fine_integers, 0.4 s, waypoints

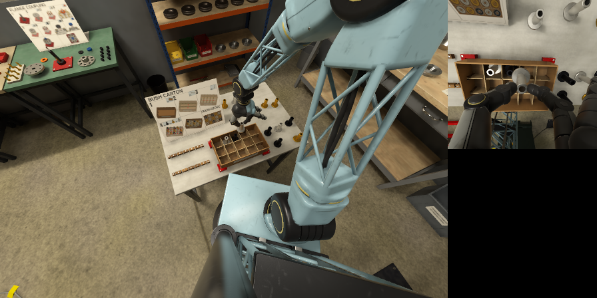R 510 226 179, 4 -5 -100, 56 -82 7, 18, tips 0 -22 175, 30 126 156, 0 19 176, -30 126 155. Base. Head 13 65. Camera 0 217 887, 42 9 -90, 22 -98 0
51001,22564,17886,29393,9117,351,1774,0,-2215,17489,3034,12588,15587,0,1889,17643,-3034,12622,15545,0,0,0,2212,11305

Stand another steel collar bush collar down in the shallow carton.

41286,26266,16733,29419,9133,269,341,0,-565,16870,3034,12551,15572,0,-619,16535,-3034,12640,15490,17,1,1,2207,11304
